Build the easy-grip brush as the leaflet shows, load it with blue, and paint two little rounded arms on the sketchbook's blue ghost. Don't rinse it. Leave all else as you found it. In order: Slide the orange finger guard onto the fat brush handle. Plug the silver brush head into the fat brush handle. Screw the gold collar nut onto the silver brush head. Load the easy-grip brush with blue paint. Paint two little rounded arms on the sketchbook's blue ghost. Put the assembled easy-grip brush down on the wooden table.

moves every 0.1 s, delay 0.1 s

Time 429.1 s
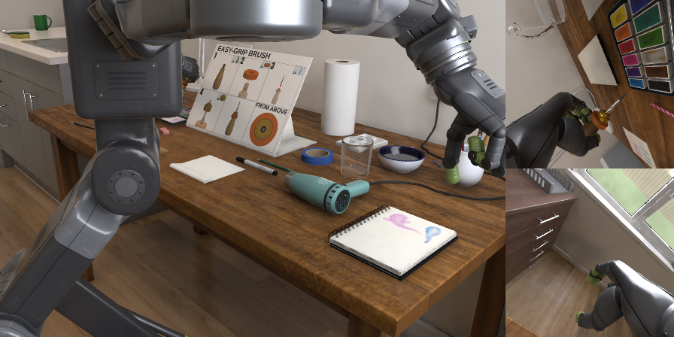C522 R571556381500600500570500429060t515510624i524584625m506584625r490540566l479539559e501497340 L438587701463541584408473472023t516474624i521437625m504435625r487435621l473440609e423505601

L501520496
L499514496
L503507500
L506502504t499489497i500505499r500501500
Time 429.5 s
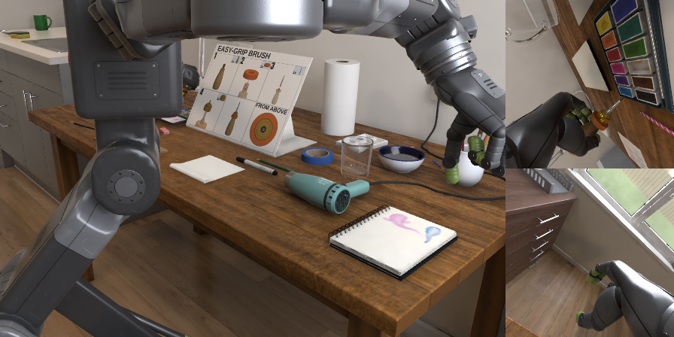C522 R571556381500600500570500429060t515510624i524584625m506584625r490540566l479539559e501497340 L438595700463541584408473472023t515474625i521438625m504435625r488435621l473440609e427510602

L503499500
L496498495
L499497498
L505498503
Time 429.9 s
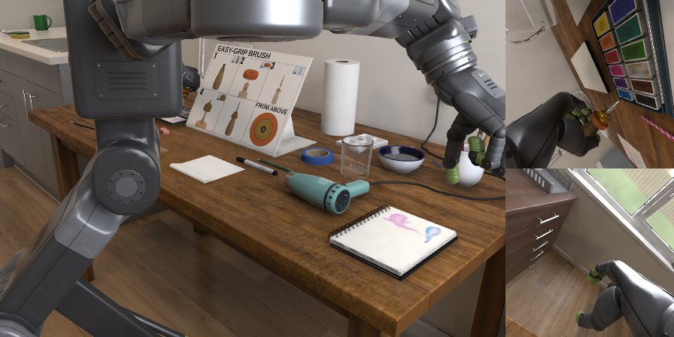C522 R571556381500600500570500429060t515510624i524584625m506584625r490540566l479539559e501497340 L438595701463541583408473472023t515474624i521437626m504435625r488434621l473440609e428511602

L503498501
L497498496
L499497499
L505498503
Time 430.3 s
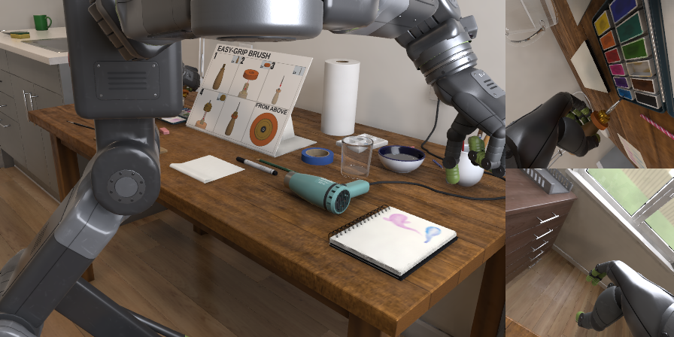C522 R571556381500600500570500429060t515510624i524584625m506584625r490540566l479539559e501497340 L438595701463540584408473472023t515474624i521437626m504435625r488434621l473440609e428511602

L503499500
L497499495
L499499497
L505499502
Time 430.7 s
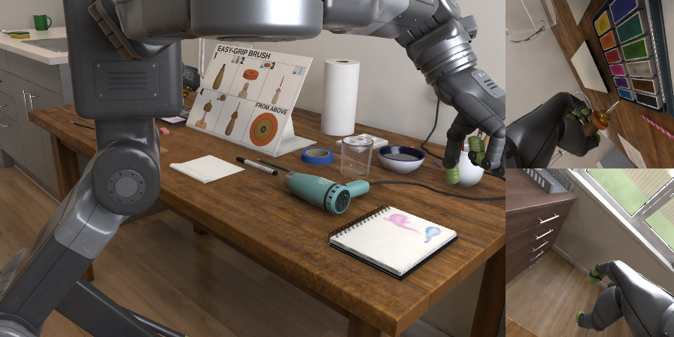C522 R571556381500600500570500429060t515510624i524584625m506584625r490540566l479539559e501497340 L438595701463541584408473472023t515474624i521437626m504435625r488434621l473440609e428511602

L503499500
L496498495
L498497497
L505498503
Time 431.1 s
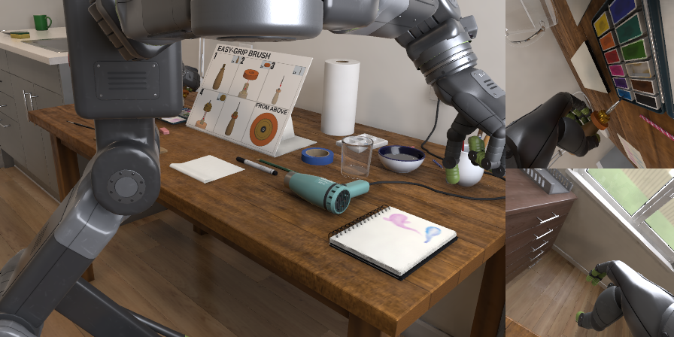C522 R571556381500600500570500429060t515510624i524584625m506584625r490540566l479539559e501497340 L438595700463541583408473472023t515474624i521437626m504435625r488434621l473440609e428511602

L504499501
L497499495
L499497498
L505497503
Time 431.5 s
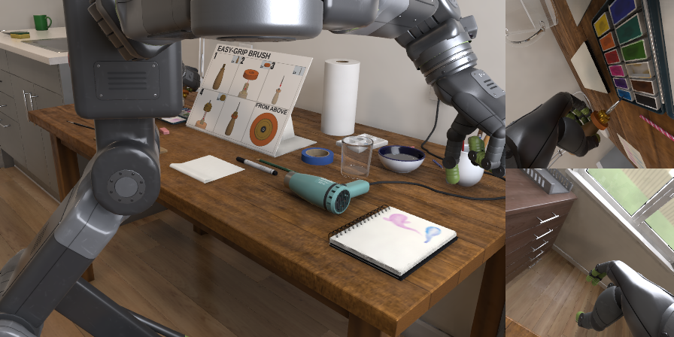C522 R571556381500600500570500429060t515510624i524584625m506584625r490540566l479539559e501497340 L438595700463541583408473472023t515474624i521437626m504435625r488434621l473440609e428511602

L505499503
L499498499
L498492497
L499484498
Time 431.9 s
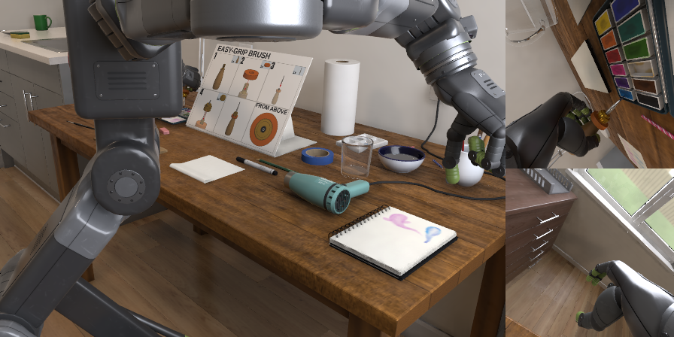C522 R571556381500600500570500429060t515510624i524584625m506584625r490540566l479539559e501497340 L439595701463541583408473472023t515474624i521437626m504435625r488434621l473440609e429511602

L501478499
L501477499
L501484499
hold
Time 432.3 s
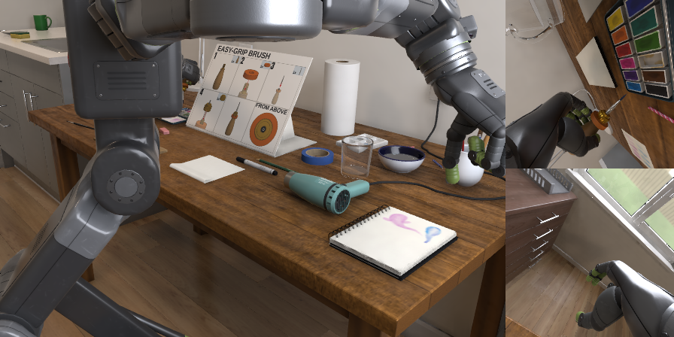C522 R571556381500600500570500429060t515510624i524584625m506584625r490540566l479539559e501497340 L438588701463540584408473472023t515474624i521437626m504435625r488434621l473440609e423506601

hold
L502499499t500490497i500506498
hold
hold
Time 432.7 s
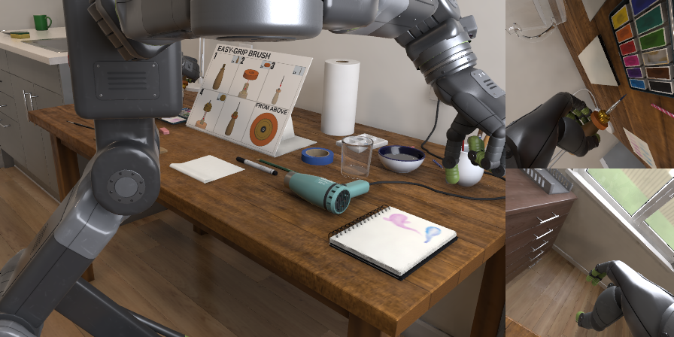C522 R571556381500600500570500429060t515510624i524584625m506584625r490540566l479539559e501497340 L439587701463541583408473472023t515474624i521437626m504435625r488434621l473440609e423505601

L503468502502496490500
L506439504504493479500
L512424500505494474500
L522429493504497473500
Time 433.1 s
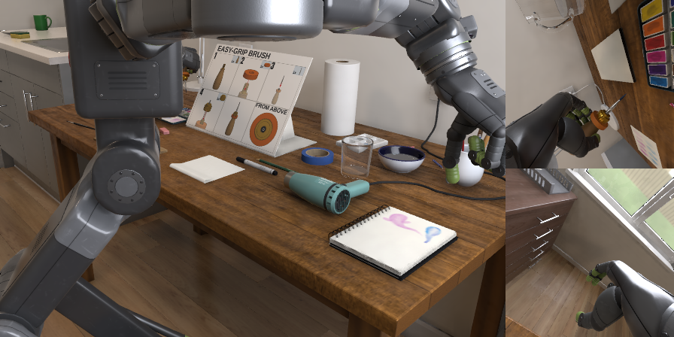C522 R571556381500600500570500429060t515510624i524584625m506584625r490540566l479539559e501497340 L440575702464544583407487467023t515474624i521438625m504435625r488435621l473440609e417499598

L532432488504499473500
L540438484504502475500
L548445479504505477500
L552453476503506480500
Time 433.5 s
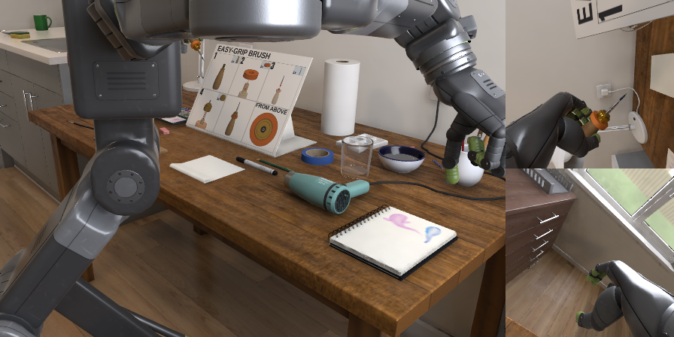C522 R571556381500600500570500429060t515510624i524584625m506584625r490540566l479539559e501497340 L452548698481550585409524465023t515474624i521438625m504435625r488435621l473440609e405490591

L555459472502507483500
L556463469502509485500
L558469468502510487500
L559474467501510488500
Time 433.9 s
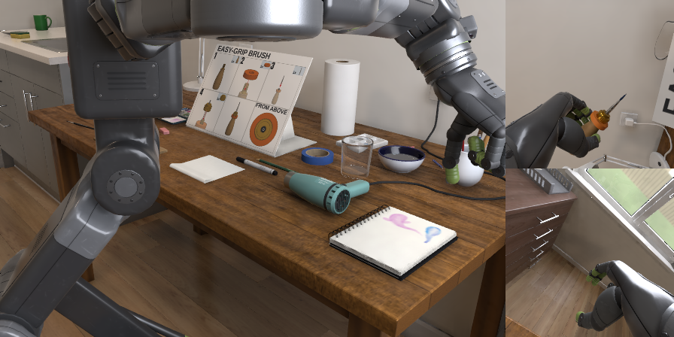C522 R571556381500600500570500429060t515510624i524584625m506584625r490540566l479539559e501497340 L474530686503550587416548475023t515474624i521438625m504435625r488435621l473440609e402487588

L561480464500510490500e512499507
L561484462500510492500e515500509
L561488459500510494500
L560490457500510494500
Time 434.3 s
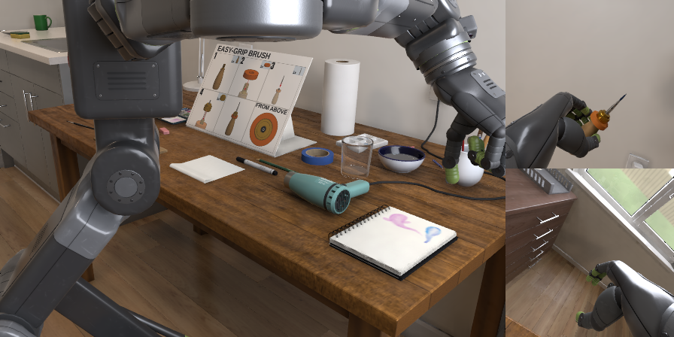C522 R571556381500600500570500429060t515510624i524584625m506584625r490540566l479539559e501497340 L500522672522547585421560487023t515474624i521438625m504435625r488435621l473440609e406487591

L559493455499510495500
L558496453499510496500
L556499451499510497500
L553501450499511498500
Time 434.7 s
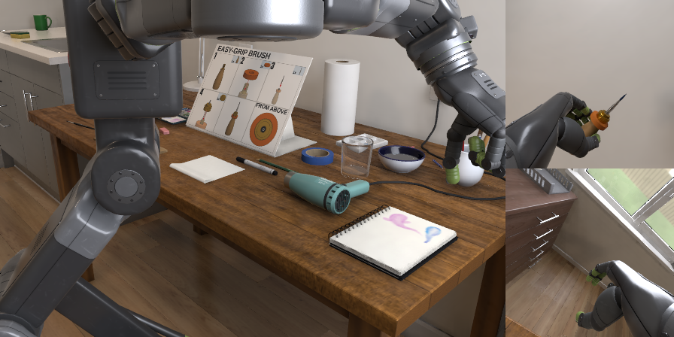C522 R571556381500600500570500429060t515510624i524584625m506584625r490540566l479539559e501497340 L525519653537546581425566497023t515474624i521438625m504435625r488435621l473440609e415492596

L551503448499511499500
L550505445499510499500
L547507445499509500500
L545509445499510501500
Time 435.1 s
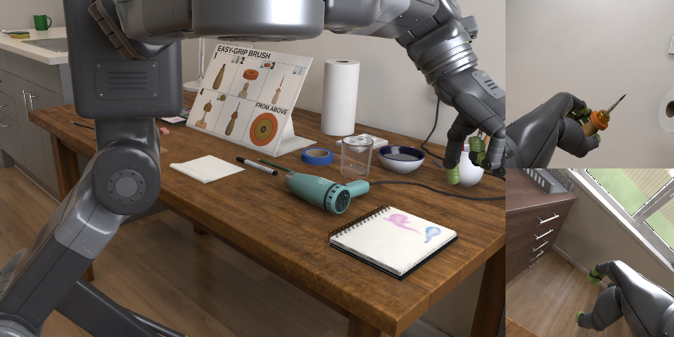C522 R572556381500600500570500429060t515510624i524584625m506584625r490540566l479539559e501497340 L547520631549547573426567507023t515475624i521438625m504435625r488435621l473440609e427502602

L543512442499510501500
L540513441500509501500
L537514439500509502500
L535514437501510503500
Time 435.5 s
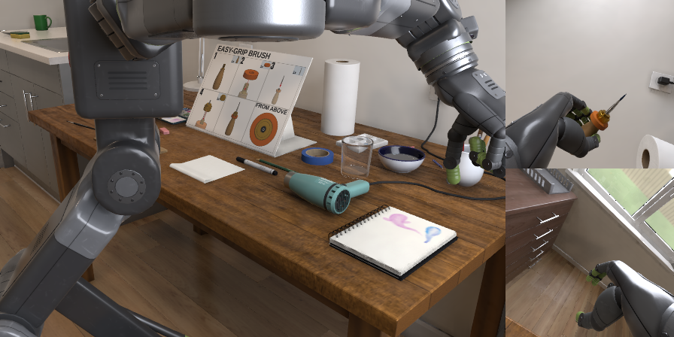C522 R572556381500600500570500429060t515510624i524584625m506584625r490540566l479539559e501497340 L565526607558549566426566516023t515475624i521438625m504435625r488435621l473440609e444518603

L532515435501510503500
L530515434502509503500e546527485
L528518434502509504500e546524482
L527521433503509504500e545523478
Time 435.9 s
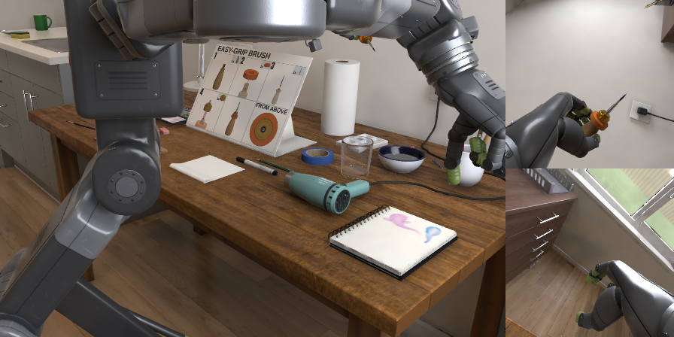C522 R572556381500600500570500429060t515510624i524584625m506584625r490540566l479539559e501497340 L579532580564550558426562527023t515475624i521438625m504435625r488435621l473440609e463531598

L523522434504509505500e543521475
L521521433505509505500e542518472
L519521435505509505500e539516470
L517523434506509506500t501489498i499505499m500504498e538514467
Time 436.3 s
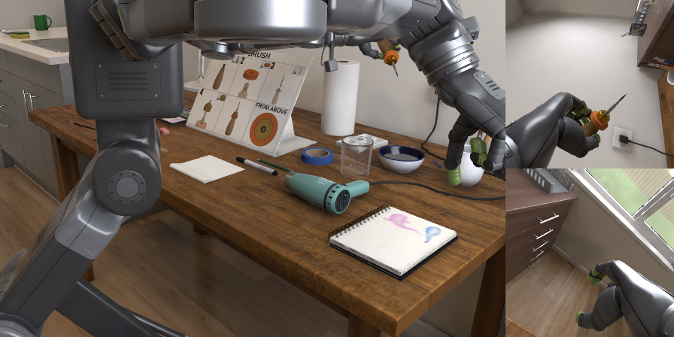C522 R572556381500600500570500429060t515510624i524584625m506584625r490540566l479539559e501497340 L589542551567552553426555539023t515475624i521438625m504435625r488435621l473440609e481540588

L515524434507508506500e537513465
L515525431508509506500e537511461
L513526431510509507500e534508458
L511527432511510507500e532505456
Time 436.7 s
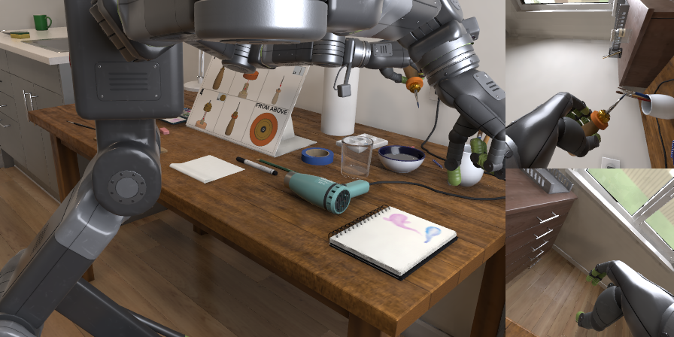C522 R572556380500600500570500429060t515510624i524584625m506584625r490540566l479539559e501497340 L598554519569552550428542555023t516474624i521437626m504435625r488435621l473440609e501546568

L509529434512510508500
L507531437512511508500
L505531437513511508500t499490498i500506498
L503535436514512509500e521498451
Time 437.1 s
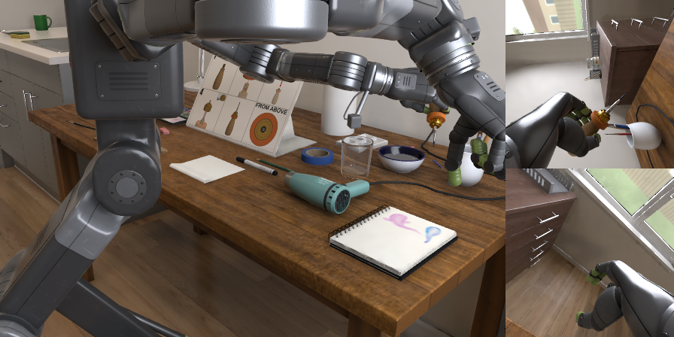C522 R572556380500600500570500429060t515510624i524584625m506584625r490540566l479539559e501497340 L601565495570551550432525569023t516474624i521437626m504435625r488435621l473440609e509548554

L502536439515512510500e518495450
L501538445515512510500e514496450
L498534456512511508500
L497526469508509506500
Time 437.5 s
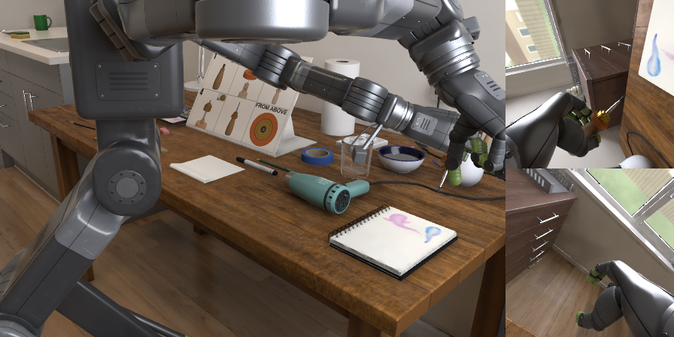C522 R572556380500600500570500429060t515510624i524584625m506584625r490540566l479539559e501497340 L603580469571550549443500582023t516475624i521438625m504436625r488435621l473440609e516547533

L497513486504505504500
hold
L499499502
hold
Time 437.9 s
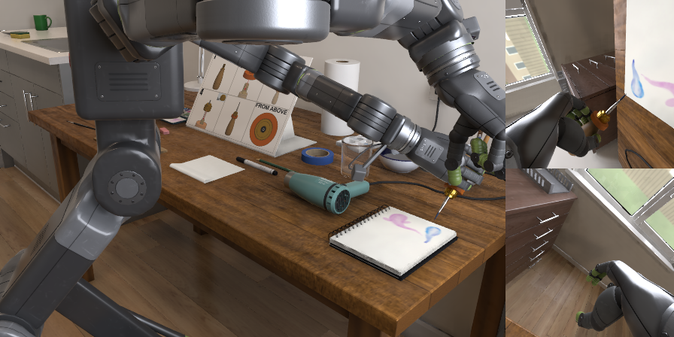C522 R572556380500600500570500429060t515510624i524584625m506584625r490540566l479539559e501497340 L602588460572550548451489586023t516475624i521438625m504435625r488435621l473440609e517547525

L499499500
L496504500
L494509499
L493511500
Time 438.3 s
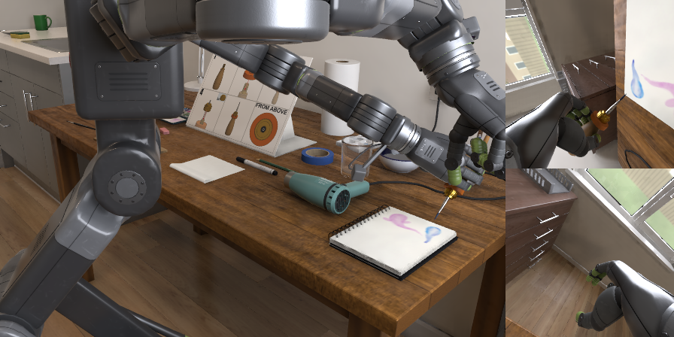C522 R572556380500600500570500429060t515510624i524584625m506584625r490540566l479539559e501497340 L602588460572550547451489586023t516475624i521438625m504435625r488435621l473440609e517547525

L494510500
L496506500
hold
hold
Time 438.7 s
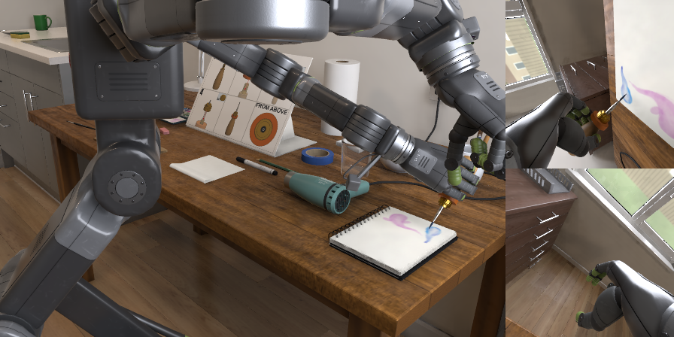C522 R572556380500600500570500429060t515510624i524584625m506584625r490540566l479539559e501497340 L600593460572550547451489586023t516475624i521438625m504435625r488435621l473440609e515550525

hold
Lt498489498
L499498501
L498498502
L498498503
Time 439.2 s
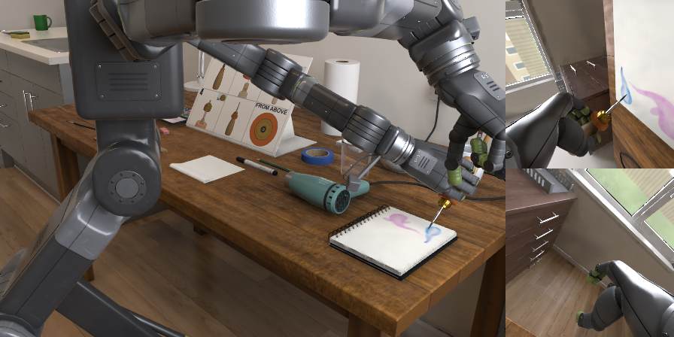C522 R572556380500600500570500429060t515510624i524584625m506584625r490540566l479539559e501497340 L600593460572550547451489586023t515475624i521438625m504435625r488435621l473440609e515550525

hold
hold
hold
L499501499
L499503497
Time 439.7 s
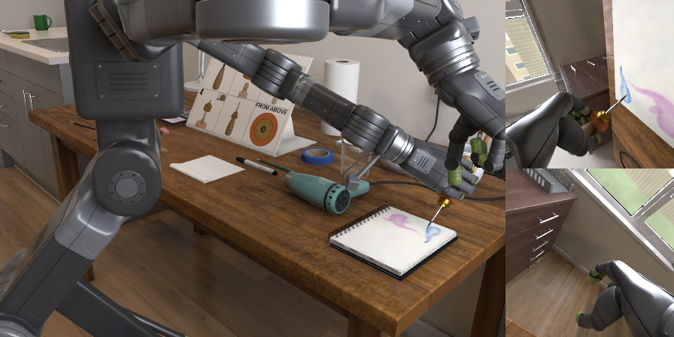C522 R572556380500600500570500429060t515510624i524584625m506584625r490540566l479539559e501497340 L600593460572550547451489586023t515475625i521438625m504435625r488435621l473440609e515550525

L500504498
L500502501
L498500503
L495499503
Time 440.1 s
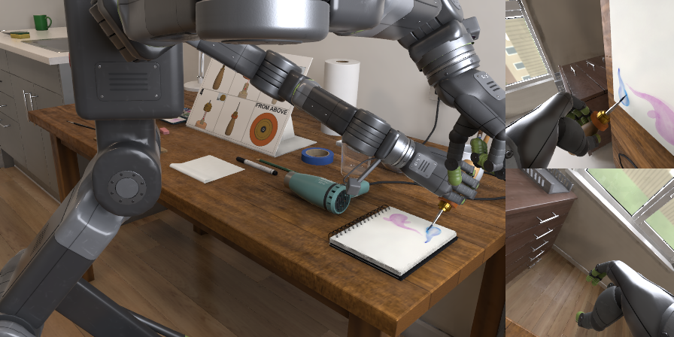C522 R572556380500600500570500429060t515510624i524584625m506584625r490540566l479539559e501497340 L600595459572550547451489586023t515475625i521438625m504435625r488435621l473440609e515551524

L494499503
L494499503
L496498504
L496498504
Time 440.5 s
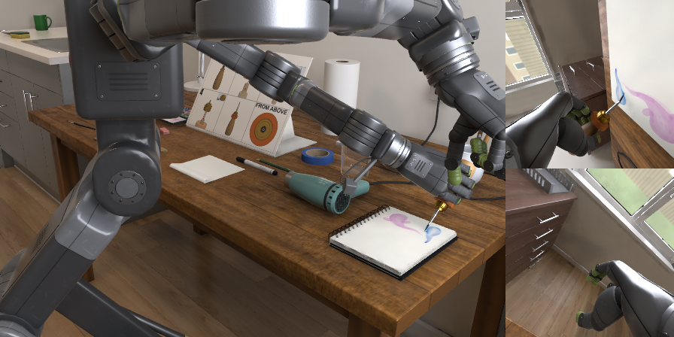C522 R572556380500600500570500429060t515510624i524584625m506584625r490540566l479539559e501497340 L599595461572550547451489586023t515475625i521438625m504435625r488435621l473440609e515552526

L498498504
L499499503
L500499502t500489497m501503499
L500499502
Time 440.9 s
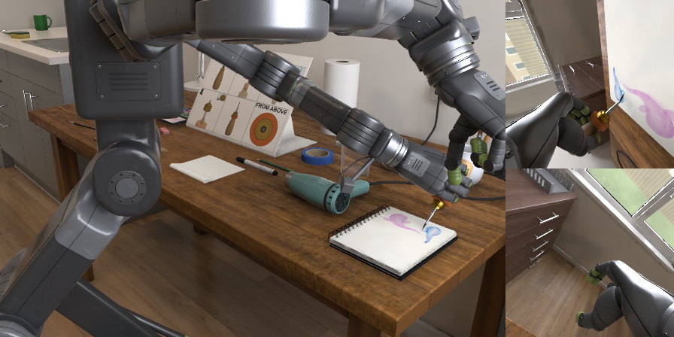C522 R572556380500600500570500429060t515510624i524584625m506584625r490540566l479539559e501497340 L598595462572551547451489586023t515475625i521438625m504435625r488435621l473440609e514552527

L501498501
L502498499
L503498498
L504498498
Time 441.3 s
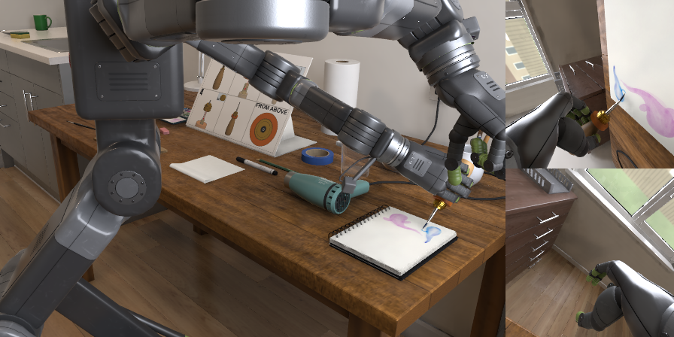C522 R572556380500600500570500429060t515510624i524584625m506584625r490540566l479539559e501497340 L599595462572550547451489586023t515475624i521438625m505435625r488435621l473440609e515552527

L504498497
L503499497
L501499497
L499498498
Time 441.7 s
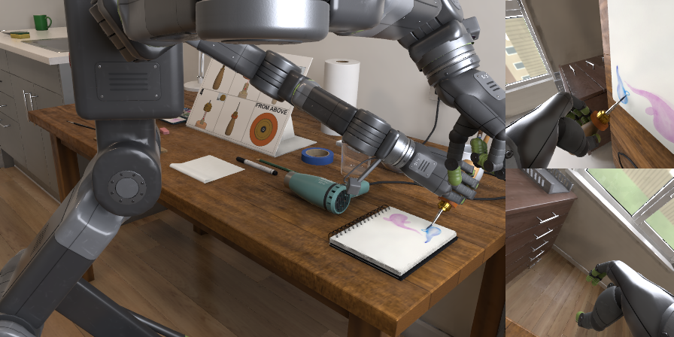C522 R572556380500600500570500429060t515510624i524584625m506584625r490540566l479539559e501497340 L601595460572550548451489586023t515475624i521438625m505435625r488435621l473440609e515551524

L496498500
L495498502
L495499503
L495499503e501498503
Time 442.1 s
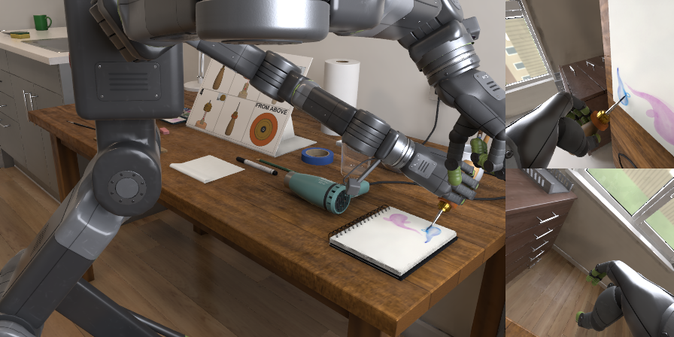C522 R572556380500600500570500429060t515510624i524584625m506584625r490540566l479539559e501497340 L600595460572550547451489586023t515475624i521438625m505435625r488435621l473440609e515551524

L495499504
L496498504
L497498503
L499498502
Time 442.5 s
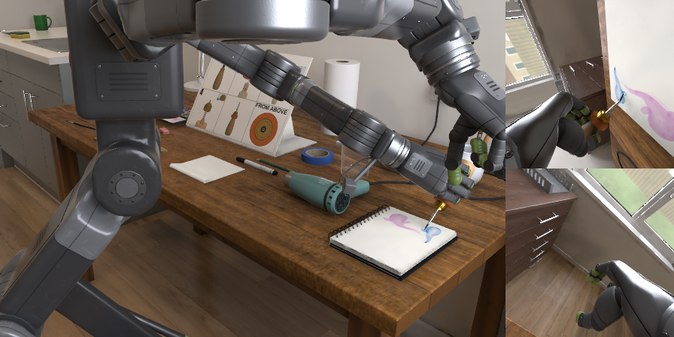C522 R572556380500600500570500429060t515510624i524584625m506584625r490540566l479539559e501497340 L599595461572550547451489586023t515475624i521438625m505435625r488435621l473440609e515551526

L501499501
L502499499
L503498498
L503498498
